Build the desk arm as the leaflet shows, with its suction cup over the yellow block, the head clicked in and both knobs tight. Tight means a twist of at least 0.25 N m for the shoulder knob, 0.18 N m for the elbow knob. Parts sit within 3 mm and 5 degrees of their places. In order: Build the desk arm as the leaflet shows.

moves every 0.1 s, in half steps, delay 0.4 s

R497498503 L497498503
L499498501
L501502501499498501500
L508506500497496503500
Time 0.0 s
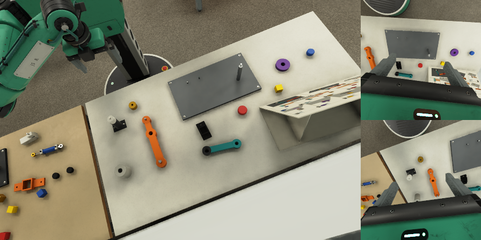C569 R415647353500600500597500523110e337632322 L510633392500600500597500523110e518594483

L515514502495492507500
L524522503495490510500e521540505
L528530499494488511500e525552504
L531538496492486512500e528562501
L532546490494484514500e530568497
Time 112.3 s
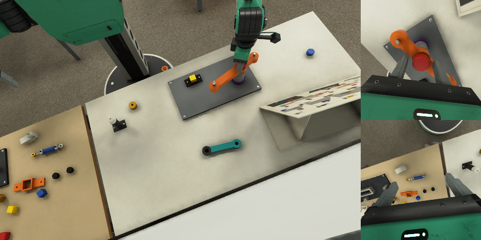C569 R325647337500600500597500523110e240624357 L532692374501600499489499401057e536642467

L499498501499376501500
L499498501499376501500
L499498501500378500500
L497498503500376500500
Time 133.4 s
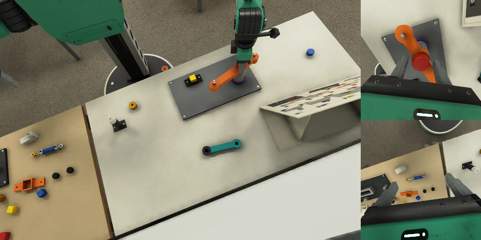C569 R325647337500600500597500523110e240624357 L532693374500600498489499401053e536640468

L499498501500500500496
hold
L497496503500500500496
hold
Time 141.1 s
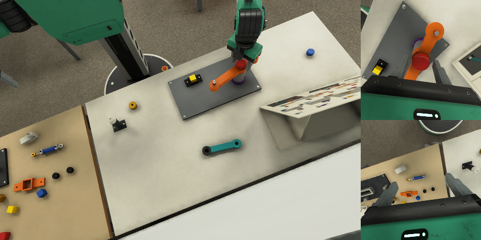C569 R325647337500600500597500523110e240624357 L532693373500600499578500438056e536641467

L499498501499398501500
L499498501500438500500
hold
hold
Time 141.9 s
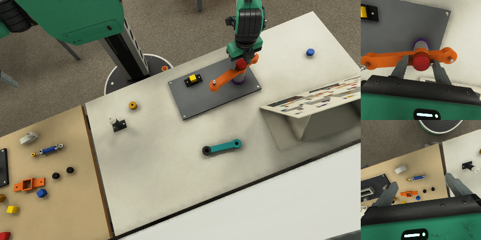C569 R325647337500600500597500523110e240624357 L532693373500600499594500533056e536641467

L499498501500500500460
L499498501499500499490
L497498503499500499490
L497498503500500500490
hold
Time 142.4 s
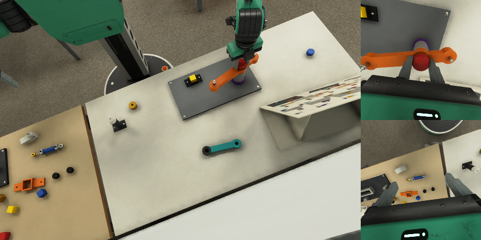C569 R325647337500600500597500523110e240624357 L532693374500600499594500533036e536641467

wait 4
L499498501
hold
hold
hold
L499498501500508500500
L499498501500516500500
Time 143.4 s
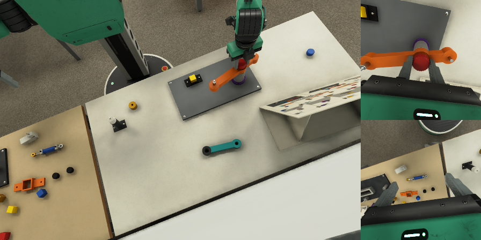C569 R325647337500600500597500523110e240624357 L532693374500600499594500533036e536641467

L499498501500500500500
hold
hold
hold
hold
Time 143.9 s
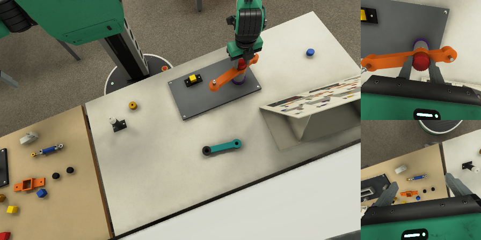C569 R325647337500600500597500523110e240624357 L532693374500600499595500530036e536641467

L499498501500498500520
hold
hold
hold
hold
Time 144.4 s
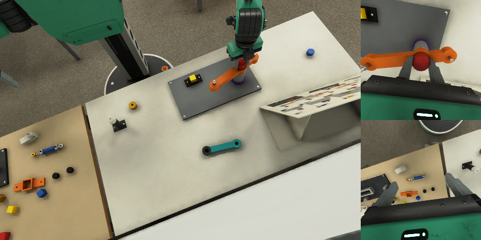C569 R325647337500600500597500523110e240624357 L532693374500600499595500532051e536641467

L500494503
L500488503
L499480501
L496472501
L496460501
L494452500
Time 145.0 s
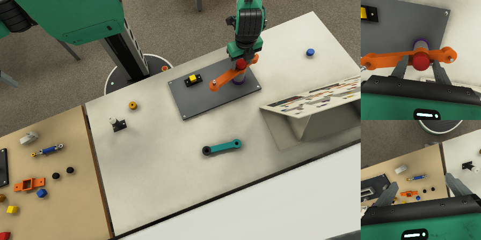C569 R325647337500600500597500523110e240624357 L532693374500600499595500532056e536641467

L487446498500498500500
L473446497500496500500
L448460493500494500500
L425480489500492500500
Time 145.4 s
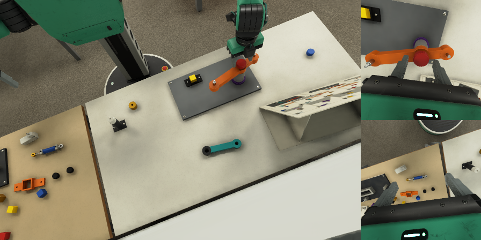C569 R325647337500600500597500523110e240624357 L532686373500600499595500532056e536642466

L410494487500490500500
L406500485500488500500e500540441
L402502484500488500500e500524438
L402500481500488500500e500508435
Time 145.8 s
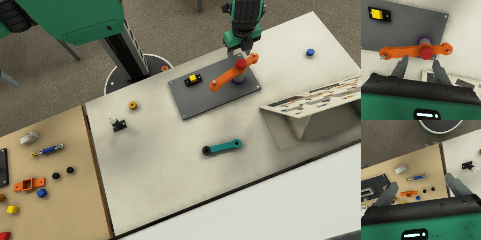C569 R325647337500600500597500523110e240624357 L524677372500600499593500535056e537650459

L402502481501488501500e498504429
L400504482500486503497e495496429
L403506485499486501500e494492430
L402506487499488501500e492486429
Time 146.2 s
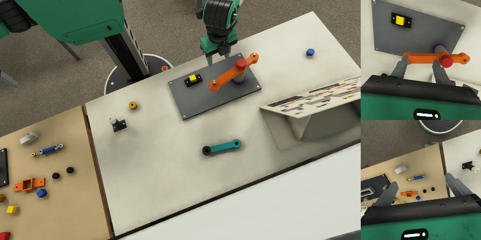C569 R325647337500600500597500523110e240624357 L507677369501600499591500542056e537655451

L403506485500488503500e488486424
L405506484501488501500e483486416
L405508481500488500500e479482411
L406508480499488501500e476480414
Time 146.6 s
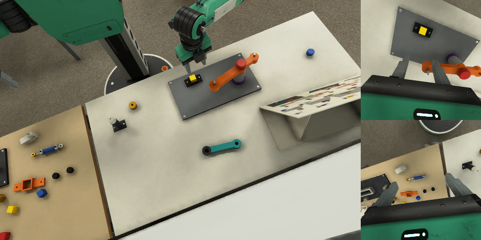C569 R325647337500600500597500523110e240624357 L484679364501600499585499552053e536654432

L406506483499488501500e472478415
L407508484500488503500e459488410
L406508483500486503500e456496410
L406510480501486501500e451480410
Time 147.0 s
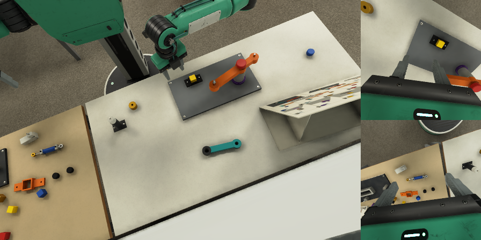C569 R325647337500600500597500523110e240624357 L464680360501600500581499559053e532650414

L406508477500488500500e442476409
L405510478499488501500
L410530481499490501500
L420546483499490501500
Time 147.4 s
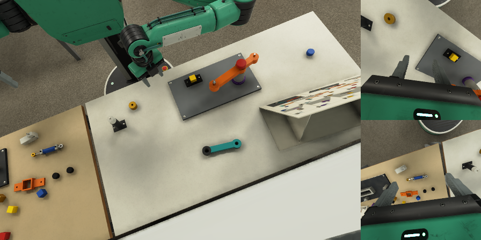C569 R325647337500600500597500523110e240624357 L444683356500600500574500567053e523647395

L437562490
L456568494499496501500
L475568499
L486566502
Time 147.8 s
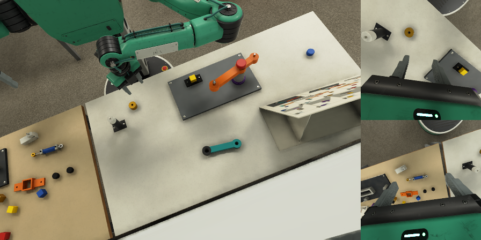C569 R325647337500600500597500523110e240624357 L427686352501600500569500572053e513646382

L491558502
L494550503
L496538501e499518501
L496530501e496510498
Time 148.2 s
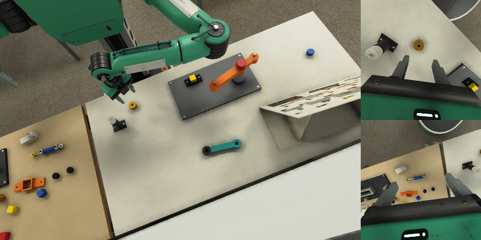C569 R325647337500600500597500523110e240624357 L416701350501600500567500575053e505656375

L497518500
L500510503
L501504504
hold
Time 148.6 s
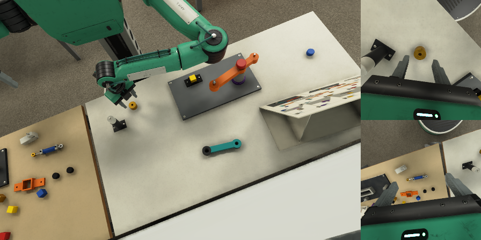C569 R325647337500600500597500523110e240624357 L415711350500600500567500575053e504661375

hold
hold
hold
hold
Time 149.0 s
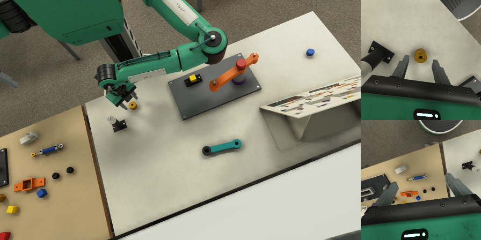C569 R325647337500600500597500523110e240624357 L415714350500600499567500575053e504661375

hold
L504500502
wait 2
L500498503
hold
L499502501
L499510501
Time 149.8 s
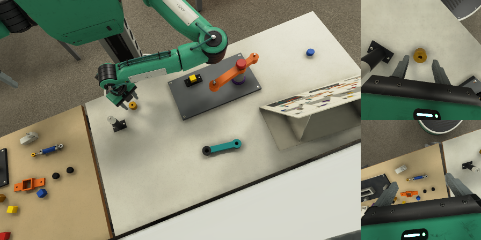C569 R325647337500600500597500523110e240624357 L415714350500600499567500575053e504661375

L499518501
L499522501
L499524501
L499524501
L500520503
L501514501
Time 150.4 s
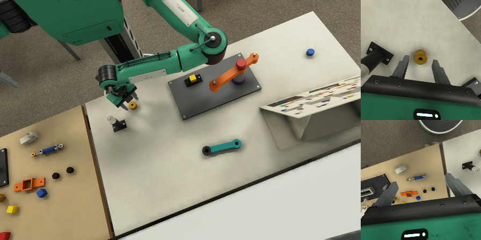C569 R325647337500600500597500523110e240624357 L415717350500600499567500575053e504663375

L501506501
hold
hold
L501498501500500500460
